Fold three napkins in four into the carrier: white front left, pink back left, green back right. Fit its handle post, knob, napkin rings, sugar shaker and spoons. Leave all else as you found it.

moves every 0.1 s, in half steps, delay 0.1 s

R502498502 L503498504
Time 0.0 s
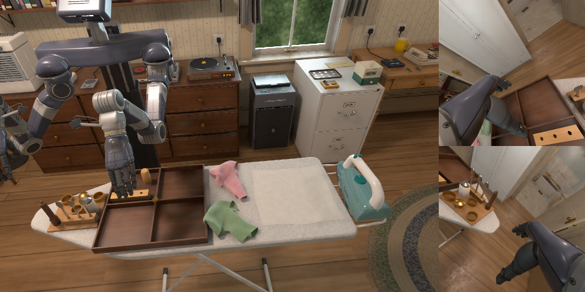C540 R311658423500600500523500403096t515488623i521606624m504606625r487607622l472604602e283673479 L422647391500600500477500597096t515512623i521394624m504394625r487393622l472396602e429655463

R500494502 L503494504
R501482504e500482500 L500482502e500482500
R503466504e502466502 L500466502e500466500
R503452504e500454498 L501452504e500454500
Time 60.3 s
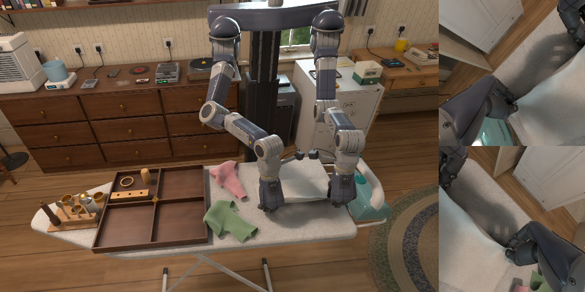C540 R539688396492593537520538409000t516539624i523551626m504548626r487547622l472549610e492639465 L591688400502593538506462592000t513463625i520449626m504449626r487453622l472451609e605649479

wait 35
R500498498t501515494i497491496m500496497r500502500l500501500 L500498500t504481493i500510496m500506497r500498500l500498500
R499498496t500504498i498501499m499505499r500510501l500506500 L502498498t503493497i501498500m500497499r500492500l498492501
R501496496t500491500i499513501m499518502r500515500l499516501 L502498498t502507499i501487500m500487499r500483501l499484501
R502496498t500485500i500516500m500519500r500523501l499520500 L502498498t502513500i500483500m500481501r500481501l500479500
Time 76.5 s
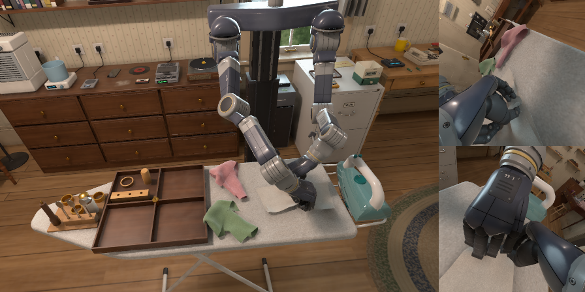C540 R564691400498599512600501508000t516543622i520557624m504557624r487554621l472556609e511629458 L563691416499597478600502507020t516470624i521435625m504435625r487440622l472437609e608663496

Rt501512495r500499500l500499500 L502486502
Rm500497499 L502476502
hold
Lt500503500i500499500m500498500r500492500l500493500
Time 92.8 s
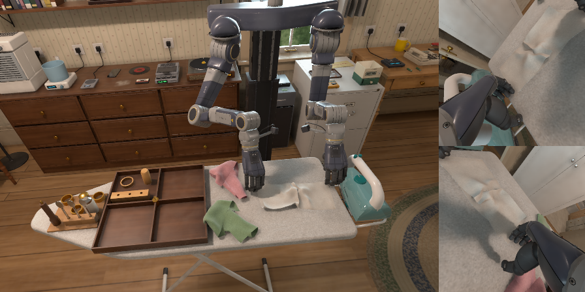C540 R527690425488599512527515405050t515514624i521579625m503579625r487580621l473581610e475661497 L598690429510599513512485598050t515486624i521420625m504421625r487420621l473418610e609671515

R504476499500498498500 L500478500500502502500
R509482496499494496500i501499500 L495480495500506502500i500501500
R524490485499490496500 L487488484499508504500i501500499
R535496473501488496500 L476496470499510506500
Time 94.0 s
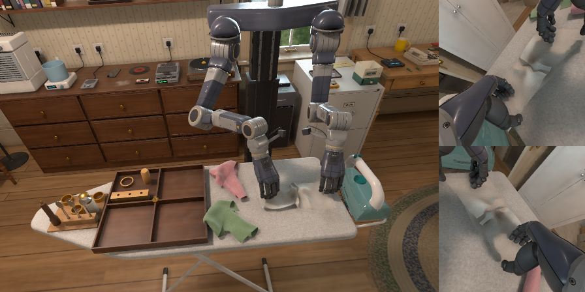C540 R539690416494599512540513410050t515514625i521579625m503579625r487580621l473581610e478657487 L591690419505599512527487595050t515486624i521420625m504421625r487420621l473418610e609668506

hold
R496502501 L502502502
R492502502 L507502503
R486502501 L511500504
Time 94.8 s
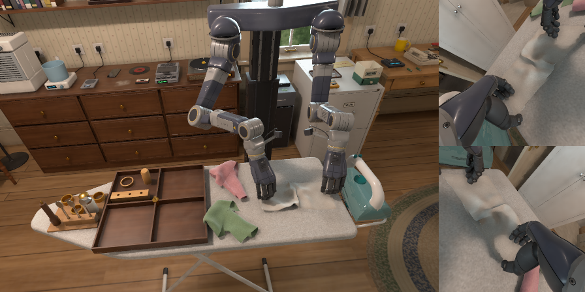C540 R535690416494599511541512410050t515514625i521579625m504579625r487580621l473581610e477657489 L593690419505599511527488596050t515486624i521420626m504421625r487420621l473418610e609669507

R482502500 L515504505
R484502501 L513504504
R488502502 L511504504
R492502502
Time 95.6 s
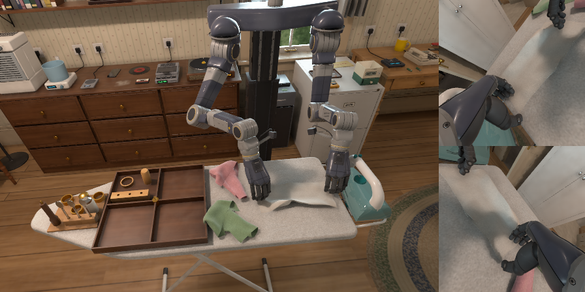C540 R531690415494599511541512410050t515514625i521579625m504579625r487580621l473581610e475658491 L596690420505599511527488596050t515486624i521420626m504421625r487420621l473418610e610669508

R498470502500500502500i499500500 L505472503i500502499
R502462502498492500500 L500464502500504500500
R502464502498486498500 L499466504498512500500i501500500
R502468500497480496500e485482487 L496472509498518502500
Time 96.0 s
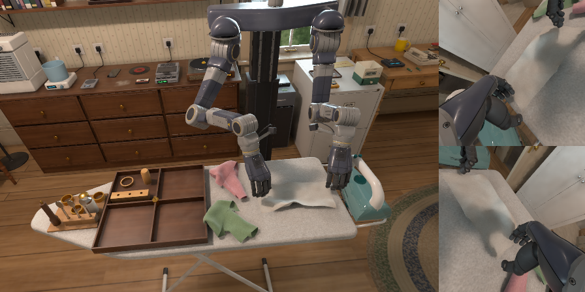C540 R531684415493599510544512411050t515514625i520579625m504579625r487580621l473581610e474656489 L597685420505599511529488595049t515486624i521422625m504421625r487420621l473418610e610668506

R504474499497476496500i501500500 L492480512498522502500
R507480496497476496500 L487484515498524502500i500499500
R509482494497476495500 L483486518498524502500
R511484496497476495500 L482488520496522503500
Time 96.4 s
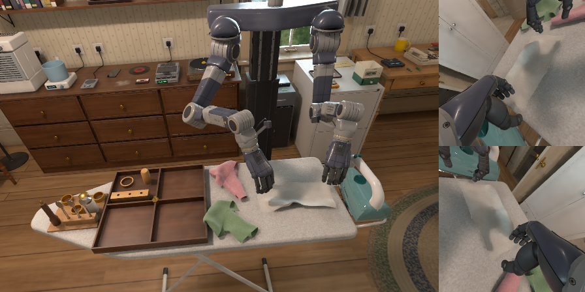C540 R532679414495600507559509420050t515514625i521579625m504579625r487580621l473581610e472653486 L594680423505599509545490589050t515486624i521421625m504421625r487420621l473418610e611668505

R511486494495476497500 L480490524496522503500
R513488493495476497500 L480492524498524502500
R513490493497476495500 L480494522498524502500
R515494495497474495500 L480496520498522502500
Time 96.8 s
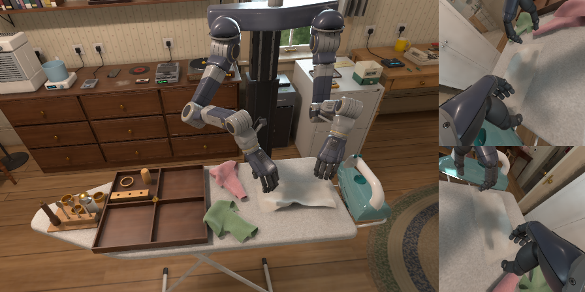C540 R535676412497600503574504432050t515514625i521579625m504579625r487580621l473581610e471651484 L590678427505600506560493579050t515486624i521420625m504421625r487420621l473418610e611668506

R515496495497474496500 L479496518498522502500
R515494495497476496500 L479496518499524504500
R517496495497476496500 L481498516501524504500
R518498497498476498500 L482500514502522502500
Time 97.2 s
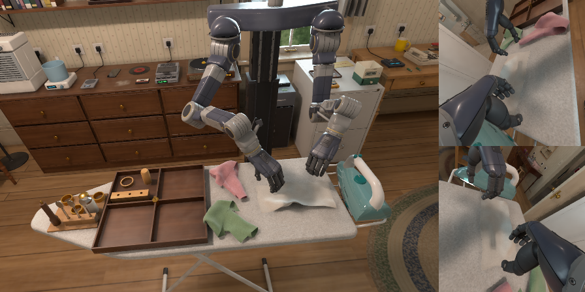C540 R538676410500600501585501448050t515514625i521579625m504579625r487580621l473581610e472648481 L585678431504600504574495567050t515486624i521420625m504421625r487420621l473418610e611668507

R520498496500476498500 L482500514504522501500
R522500498502474498500 L480500514504522501500
R522500498502474500500e513478473 L480500512502522502500
R522500498500476500500e515476471 L478502513502524502500
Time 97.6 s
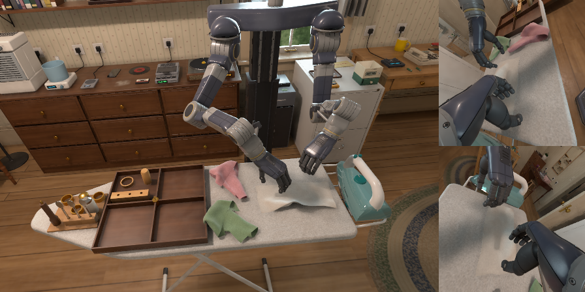C540 R543676409501600501594500466050t515514625i521579625m504579625r487580621l473581610e475646476 L581678433504600506584494554050t515486624i521420625m504421625r487420621l473418610e611668505

R526500499500476500500 L478502513504524501500
R529500500502474498500 L478502513504522501500
R531500500502474498500 L478504513505522503500
R531504500502476500500 L478506511503524504500
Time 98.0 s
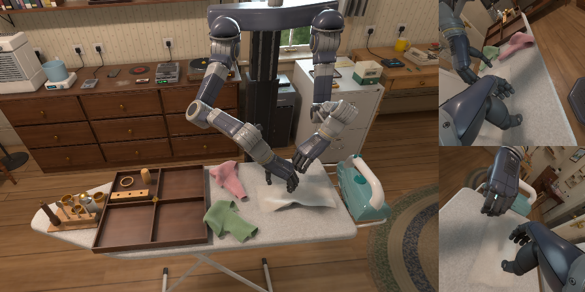C540 R548676408501600502599499485050t515514625i521579625m504579625r487580621l473581610e479641471 L576679435504600508592493538050t515486624i521420625m504421625r487420621l473418610e610666502

R531504500500476500500 L476506511502524502500
R533504500500476500500 L474508511504522501500
R533506502502476500500 L475508509504522501500
R529504500500480498500 L481506508502518502500
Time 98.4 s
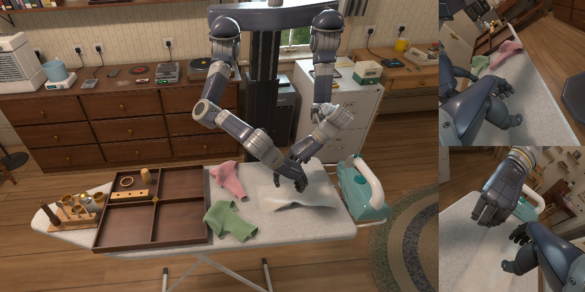C540 R555677408501600504600499503050t515514624i521579625m504579625r487580621l473581610e486638465 L570681437504599510598494520050t515486624i521420625m504421625r487420621l473418610e609665499

R521504502500486498500 L487504507500512502500
R511500502500492500500 L493502505500506502500
L497500505500502500500
hold
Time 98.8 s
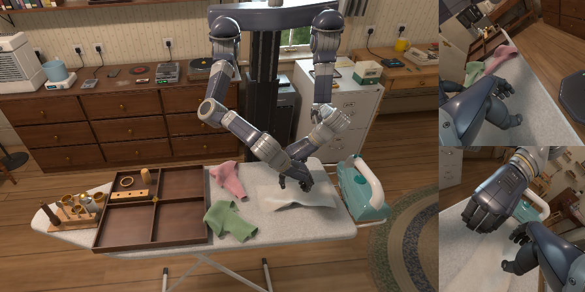C540 R559678408501600504599499513050t515514625i521579625m504579625r487580621l473581610e491635463 L568682438504599511599495512050t515486624i521420625m504421625r487420621l473418610e609664498

L500498502
hold
hold
B503500500
B513500500
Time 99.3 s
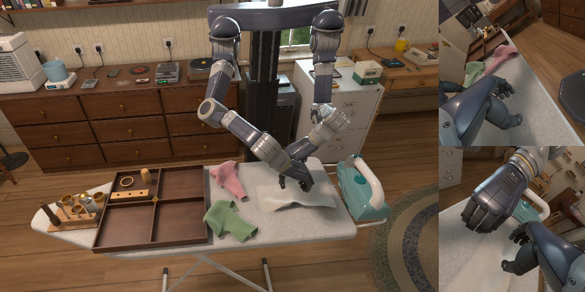C540 R559678408501600504599499513050t515514624i521579625m504579625r487580621l473581610e491635462 L568682438504599511599494512050t515486624i521420625m504421625r487420621l473418610e609664498

B524500500
R501504494 B530500500
B526500500
B515500500
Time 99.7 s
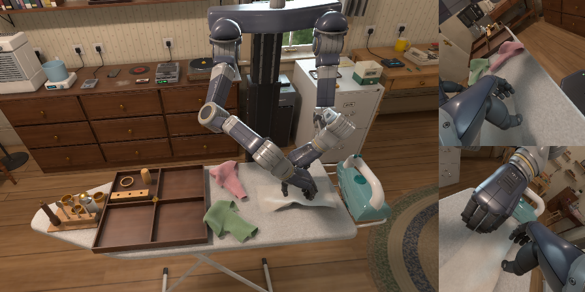C540 R560678397501600504599499513050t515514625i521579625m504579625r487580621l473581610e492635454 L568682427504599511599494512050t515486624i521420625m504421625r487420621l473418610e609664489

hold
hold
hold
hold
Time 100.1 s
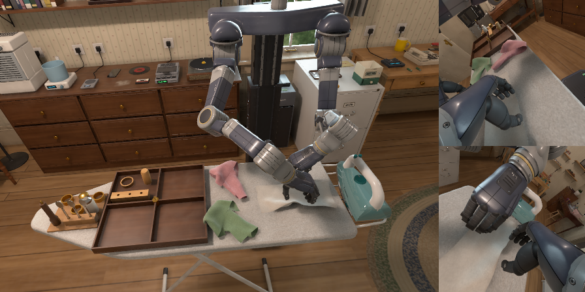C540 R560677396501600504599499513050t515514625i521579625m504579625r487580621l473581610e492636450 L568681427504599510599494512050t515486624i521420625m504421625r487420621l473418610e610664486

hold
hold
hold
hold
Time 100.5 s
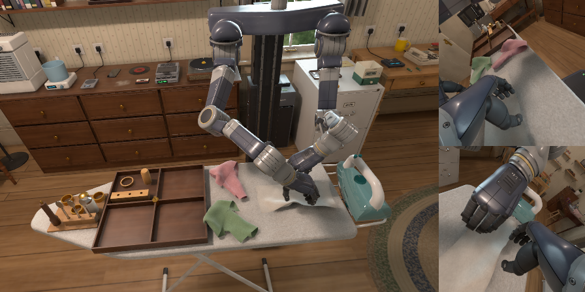C540 R560678395501600504599499513050t515514625i521579625m504579625r487580621l473581610e493635450 L569682425504599511599494512050t515486624i521420625m504421625r487420621l473418610e610664485

hold
Lt500499500i500498500m500497500r500498500l500498500
Lt502483500i500492500m500491500r500492500l501500501
Lt501483501l501500501
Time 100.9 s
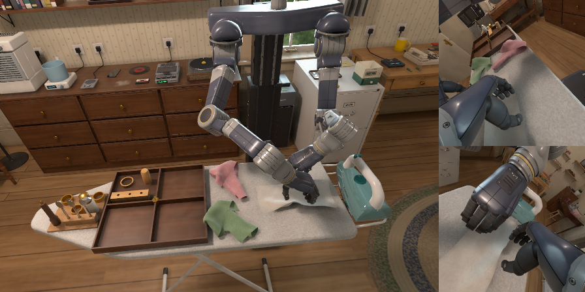C540 R560678395501600504599499513050t515514625i521579625m504579625r487580621l473581610e492635450 L568682426504599511599494512051t515485624i521419625m504419625r487419621l473417610e610664485

Lt501483500l501498500
Lt501490500l500495499
Ll499494499
hold
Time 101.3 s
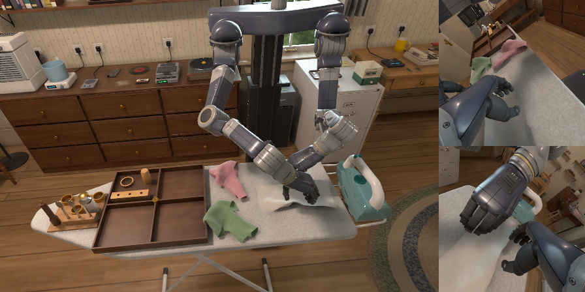C540 R560678395501600504599499513050t515514625i521579625m504579625r487580621l473581610e492635450 L568682426504599511599494512039t517466625i521413625m504412625r487412621l474414610e610664485

Ll499497499
Lt500499500
hold
hold
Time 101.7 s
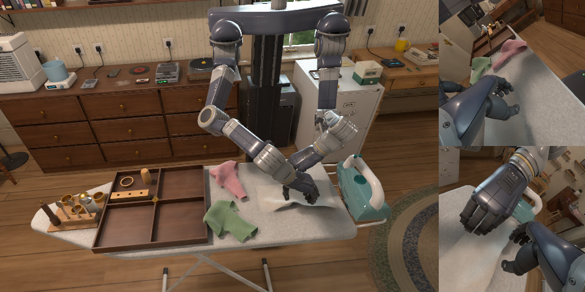C540 R560678395501600504599499513050t515514625i521579625m504579625r487580621l473581610e492635450 L568682426504599511599494512037t517464625i521413625m504412625r487412621l473413610e610664485

Rt502513500i500509500m500507500r500509500l502499501
Rt501511501
Rt501511501m500507500l501500500
Rt501511500m500504500l500503500
Rt502512499
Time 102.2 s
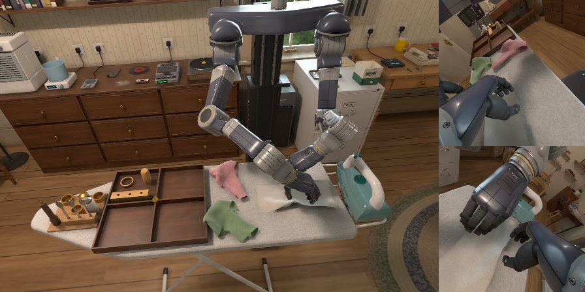C540 R560678395501600504599499513047t516525625i521588625m504586625r487588621l474581610e492635450 L568682426504599511599494512036t517464625i521413625m504412625r487412621l473413610e610664485

hold
Rl499504499
Rt500502500l499505499
hold
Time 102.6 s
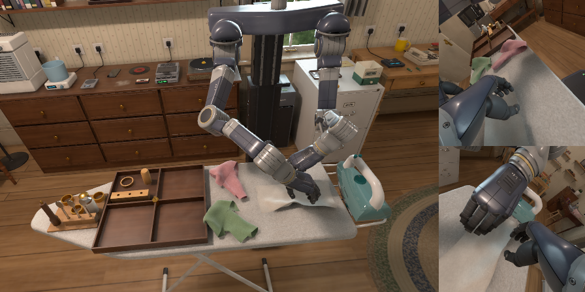C540 R560678395501600504599499513037t518536624i521588625m504588625r487588621l474585610e492635450 L568682426504599511599494512036t517464625i521413625m504412625r487412621l473413610e610664485

hold
Rl500502499
hold
hold
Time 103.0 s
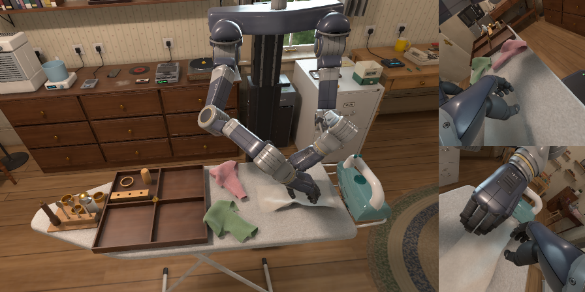C540 R560678395501600504599499513036t518537625i521588625m504588625r487588621l473589609e492635450 L568682426504599511599494512036t517464625i521413625m504412625r487412621l473413610e610664485

Rl499503499 L500502500500502500500
Rl499503499 L500504500500504500500
L498508500502506502500
Rl499503499 L498512500502508502500
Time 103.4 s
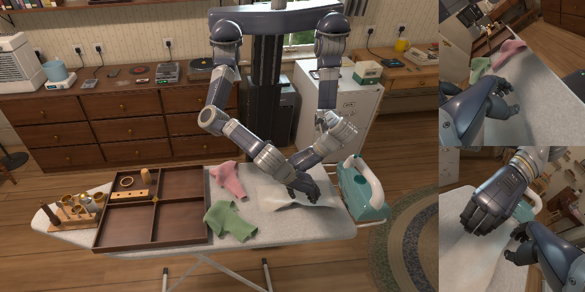C540 R560678395501600504599499513036t518537625i521588625m504588625r487588621l473588609e492635450 L568682425504599511599495510036t517464625i521413625m504412625r487412621l473413610e610664485

L500514500502510502500
L500516500502508502500
L500518500502508502500
L500520500502508502500
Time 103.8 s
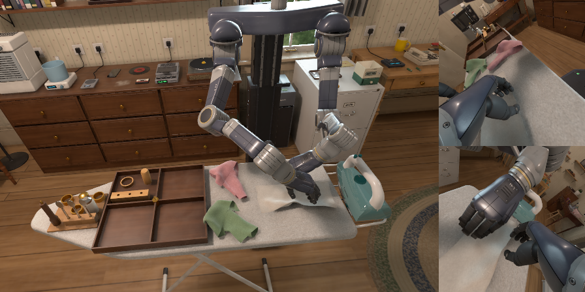C540 R560678395501600504599499513036t518537625i521588625m504588625r487588621l473589609e492635450 L568686425504599513600496503036t517464625i521413625m504412625r487412621l473412610e610663484

L500522502
L500520500498502500500
L501512494496500501500
L502504489492500502500
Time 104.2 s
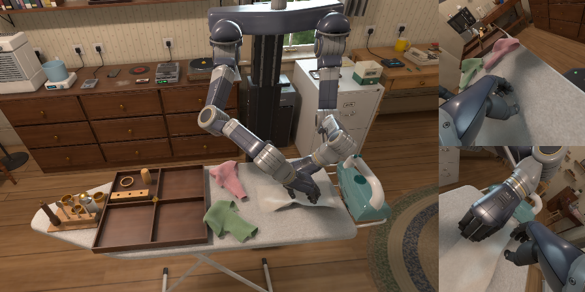C540 R560678395501600504599499513036t518537625i521588625m504588625r487588621l473589609e492635450 L568690424504599513600496500036t517464625i521413625m504412625r487412621l473412610e610663484

L502502487490500502500
L502502491490500502500
L501504496490500502500
L502504500490498502500
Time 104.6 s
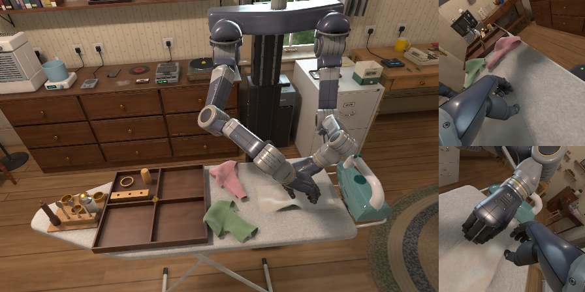C540 R560678395501600504599499513036t518537625i521588625m504588625r487588621l473589609e492635450 L568691422502600506600498500036t517464625i521413625m504412625r487412621l473412610e610663485

L502504500492498502500
R500498502 L502506500492500502500
L502508500493500504500
hold
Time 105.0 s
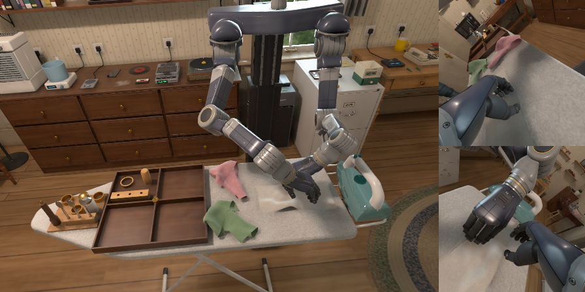C540 R560678395501600504599499513036t518537625i521588625m504588625r487588621l473590609e492635450 L568691421500600500600500500036t519463625i521413625m504412625r487412621l473412609e611665487

L500508502498500500500
hold
hold
Li500507500m500508500r500507500l497495499
Li500512500m500510501r500511500l495498499
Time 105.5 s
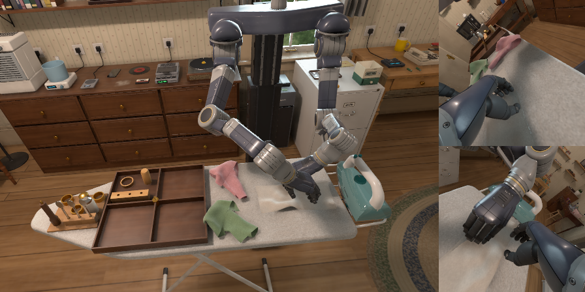C540 R560678395501600504599499513036t518537625i521588625m504588625r487588621l472590609e493635450 L568691421499600498600501501035t520462624i521413625m504412625r487412621l473412609e611665488

Li500512500m500510501r500511500l496499500
Li500510500m500510500r500510500l499505501
Lm500509500l501506501
Ll501504501
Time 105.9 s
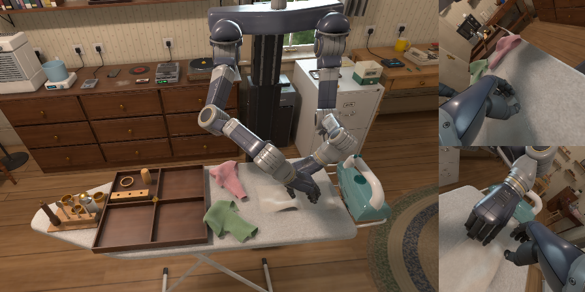C540 R560678395501600504599499513036t518537625i521588625m504588625r487588621l472590609e492635450 L568691421499600498600501500024t519463625i521425625m504422626r487424621l468410609e611665488

Lr500502500l501505500
Ll501505500
Ll501504500
Ll502505500
Ll502505500
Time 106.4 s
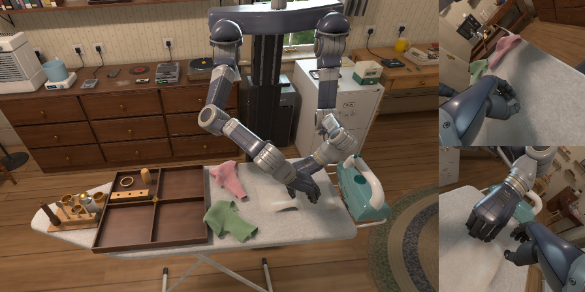C540 R560678395501600504599499513036t518537625i521588625m504588625r487588621l472590609e492635450 L568691421499600498600501500019t520462624i521428625m504428626r487428621l470419610e611665488

hold
Li500491500m500492500r500492500l502496500
Li500487500m500490500r500487501l503497500
Li500487500m500489500r500487501l502497500
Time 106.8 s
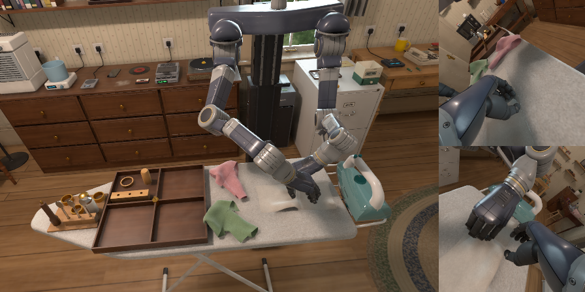C540 R560678395501600504599499513036t518537625i521588625m504588625r487588621l472590609e492635450 L568691421499600498600501500020t520462624i521427625m504427625r487427621l472423610e611665488

Li500491500m500489500r500490500l501497500
hold
Ll499497500
Ll499496500
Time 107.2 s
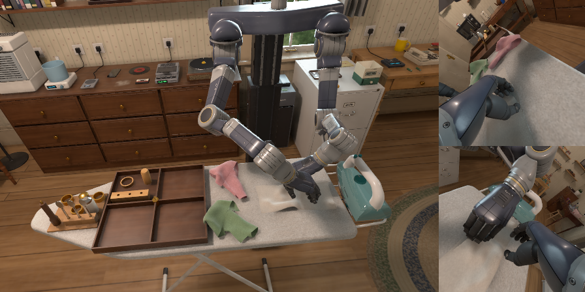C540 R560678395501600504599499513036t518537625i521588625m504588625r487588621l472590609e492635450 L569691421499600498600501501033t520462624i521413626m504415625r487413622l474417610e611665488

hold
Ll499495499
Ll499496499
hold
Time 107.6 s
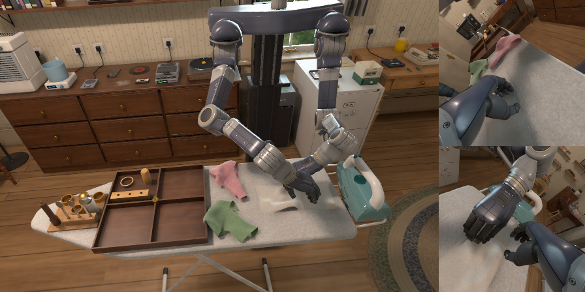C540 R560678395501600504599499513036t518537625i521588625m504588625r487588621l472590609e492635450 L569691421499600498600501501034t520462624i521413626m504413625r487412622l473412610e611665488

hold
L498508502496500499500
L498508502489500496500
L498510502487500494500
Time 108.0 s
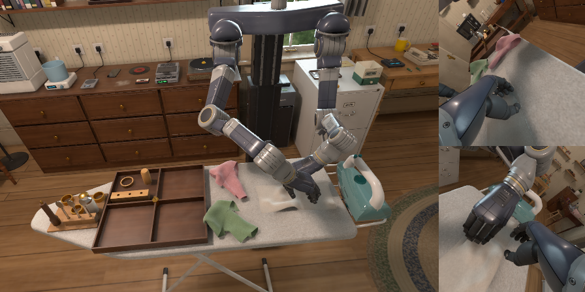C540 R560678395501600504599499513036t518537625i521588625m504588625r487588621l472590609e492635450 L568691421500600495600500501034t520462624i521413626m504413625r487412622l472410609e611666489

L498508502487500496500
L500510502491500498500i499499500
Li498498500
Li497497500
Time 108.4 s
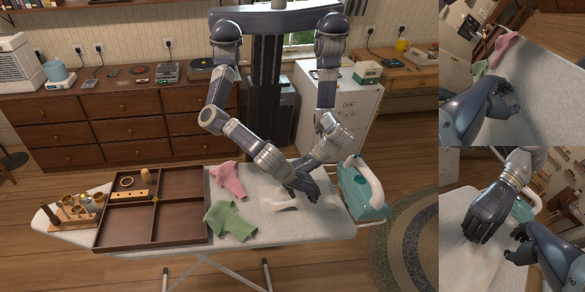C540 R560678396501600504599499513036t518537625i521588625m504588625r487588621l472590609e492635450 L568691421501599488600499500035t518463625i522413625m504412625r487412622l472410609e611667492

Li496496500
Lt499501500i498505500m500507500r500507500l498497499
Lt499500498i500512500m500511500r500512500l496501500
Lt498503499r500512500
Lt499501499m500510500r500510500l498501500
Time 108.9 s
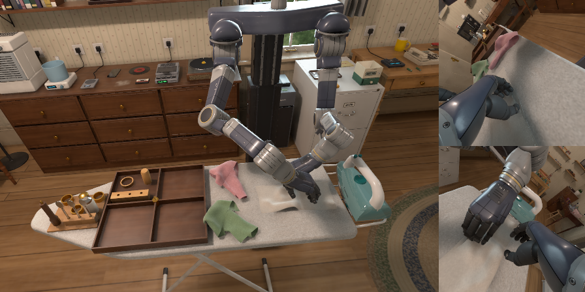C540 R560678395501600504599499513036t518537625i521588625m504588625r487588621l472590609e493635450 L568691421501599488600499500033t517463624i520413625m504418625r487418622l470409609e611667492

Lt500501501m500507500r500506500l498497499
hold
hold
Lm500501500
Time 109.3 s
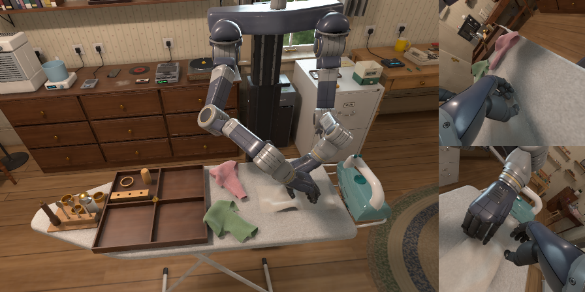C540 R560678395501600504599499513036t518537625i521588625m504588625r487588621l472590609e492635450 L568691421501599487600499500028t517464624i520415625m504428625r487428622l468412610e611667492

hold
hold
L504506501505498497500
L504504501507500496500
L504504501505500497500
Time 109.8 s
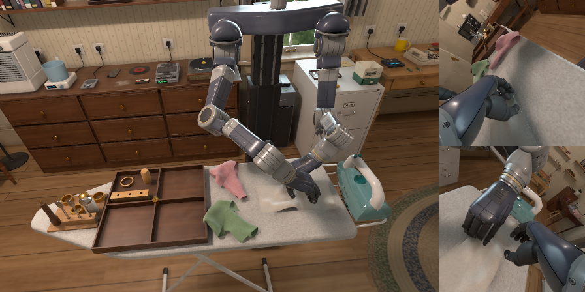C540 R560678395501600504599499513036t518537625i521588625m504588625r487588621l472590609e492635450 L568691421501599490600499501026t517464624i520418625m504429625r487428622l468411609e611667492

Li500508500
Li500508500
L503504504500500498500i500509500
Li500508500
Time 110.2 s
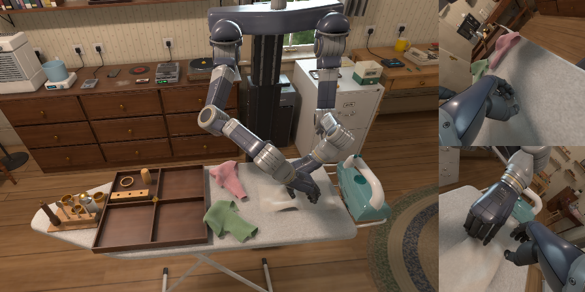C540 R560678395501600504599499513036t518537625i521588625m504588625r487588621l472590609e492635450 L568691421501600491600499501024t517464624i520422626m504429625r487428622l468411609e611667491

Li500508499
Li500508499
Li500508499
hold
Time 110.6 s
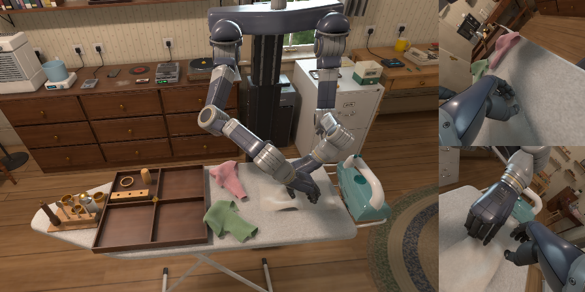C540 R560678395501600504599499513036t518537625i521588625m504588625r487588621l472590609e492635450 L568691421501600491600499501021t517464624i520427625m504429625r487428622l468411609e611667491

Li500507499
Li500507499
Li500507499
hold
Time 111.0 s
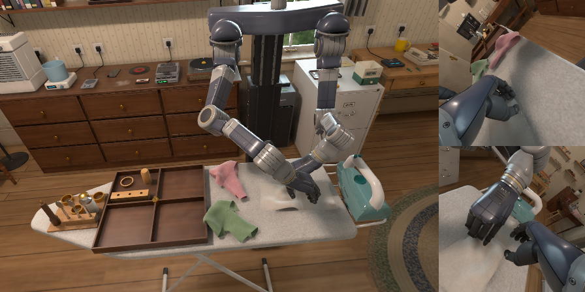C540 R560678395501600504599499513036t518537625i521588625m504588625r487588621l472590609e492635450 L568691421501600491600499501019t517464624i520431625m504429625r487428622l468411609e611667491

hold
hold
L502504502502500502500
L502504502505500503500
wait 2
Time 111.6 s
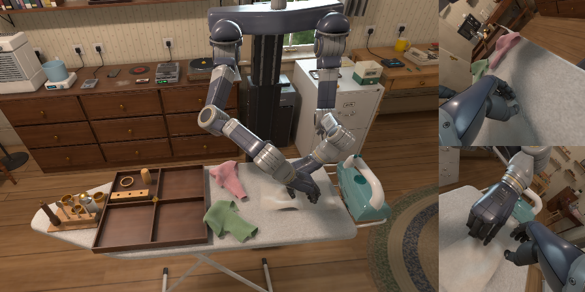C540 R560678395501600504599499513036t518537625i521588625m504588625r487588621l472590609e492635450 L568691421500600492600500501017t517464624i520435624m504429625r487428622l468410609e611667490

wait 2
Li501502501m500507500r500507500l502495498
Lm500509500r500509500l499503501
Ll498508502
hold
